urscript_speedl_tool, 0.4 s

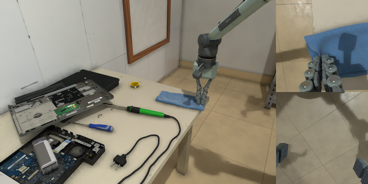R 687 277 830, 0 100 0, -99 0 -17, 116. L 232 446 676, -1 100 0, -91 -1 41, 2. Camera 465, -3 50 86, 100 5 0

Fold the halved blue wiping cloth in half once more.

speedl(in_tool([0.000, 0.000, 0.000, 0.00, 0.00, 0.00]), a=5) # right
rq_move(0) # right
speedl(in_tool([0.003, -0.037, 0.003, 0.00, 0.00, 0.00]), a=5) # left
rq_move(255) # left
